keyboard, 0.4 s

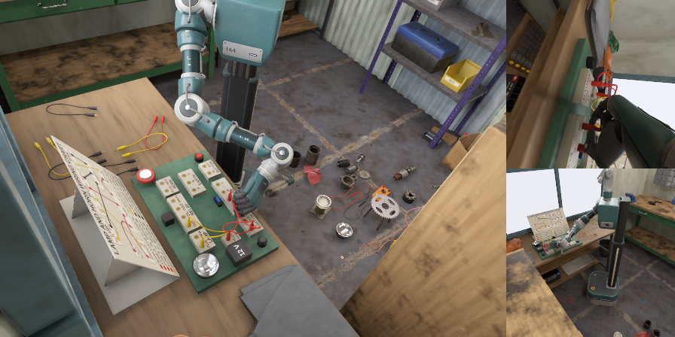R 66 958 698, -76 65 -2, 1 -1 -100, 0, tips 15 36 105, 19 57 108, 6 45 62, -11 43 56, -22 42 51. Base. Camera 1791, 10 74 67, 99 -14 0

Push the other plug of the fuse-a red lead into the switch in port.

> r2 x1
